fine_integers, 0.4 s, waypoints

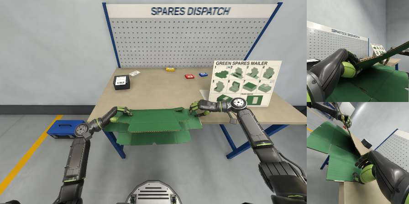R 499 -256 24, 15 40 -90, 30 85 43, 22, tips 15 30 124, 21 67 125, 4 67 125, -12 67 122, -27 69 109. L 439 130 81, 14 -90 -42, -67 22 -70, 0, tips 18 -44 123, 23 -56 124, 4 -60 126, -13 -60 122, -26 -58 109. Base. Head 0 45. Camera 99 -1 533, 71 0 -71, 0 -100 0
49878,-25556,2433,5114,29433,6647,2227,1506,2956,12354,2095,6658,12545,406,6707,12493,-1247,6702,12152,-2742,6928,10916,43892,12968,8093,9946,-22241,15011,0,1796,-4422,12306,2304,-5598,12418,359,-5990,12640,-1299,-6041,12207,-2584,-5792,10863,0,0,0,-5,7868

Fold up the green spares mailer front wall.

49902,-25501,1816,5127,29485,6614,3754,1544,1359,12628,2092,6678,12550,409,6726,12500,-1249,6696,12155,-2735,6913,10914,47602,13099,11298,12666,-19188,13388,17,2226,-8308,9730,1949,-3622,11456,531,-4213,11869,-1219,-5198,11909,-2719,-5564,10815,3,-3,-1,-15,7870
